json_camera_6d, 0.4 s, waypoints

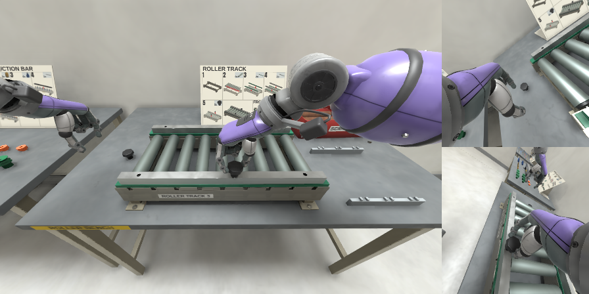R 33 45 351, 0 78 63, -97 -17 20, 12, tips -2 27 125, 29 64 125, 7 44 70, -10 41 62. L -358 -19 402, 0 78 63, 1 63 -78, 33, tips 15 -13 124, 15 -80 126, 6 -43 74, -10 -40 66. Base. Head 0 39. Camera 1204, 0 -78 -63
{"right": {"position": [0.033, 0.045, 0.351], "rotation": [-0.261, 0.606, -0.752, -0.965, -0.166, 0.202], "gripper": 0.012, "thumb": [-0.002, 0.027, 0.125], "index": [0.029, 0.064, 0.125], "middle": [0.007, 0.044, 0.070], "ring": [-0.010, 0.041, 0.062]}, "left": {"position": [-0.358, -0.019, 0.402], "rotation": [1.000, -0.007, 0.003, 0.007, 0.627, -0.779], "gripper": 0.033, "thumb": [0.015, -0.013, 0.124], "index": [0.015, -0.080, 0.126], "middle": [0.006, -0.043, 0.074], "ring": [-0.010, -0.040, 0.066]}, "base": [0.000, 0.000, 0.000], "head": [0.001, 0.678]}

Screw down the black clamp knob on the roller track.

{"right": {"position": [0.033, 0.044, 0.351], "rotation": [-0.263, 0.607, -0.750, -0.965, -0.167, 0.204], "gripper": 0.003, "thumb": [0.016, 0.036, 0.122], "index": [0.018, 0.057, 0.122], "middle": [0.007, 0.044, 0.069], "ring": [-0.010, 0.041, 0.062]}, "left": {"position": [-0.358, -0.019, 0.402], "rotation": [1.000, -0.007, 0.003, 0.007, 0.627, -0.779], "gripper": 0.034, "thumb": [0.016, -0.013, 0.124], "index": [0.015, -0.080, 0.126], "middle": [0.006, -0.044, 0.073], "ring": [-0.010, -0.040, 0.065]}, "base": [0.000, 0.000, 0.000], "head": [0.001, 0.678]}
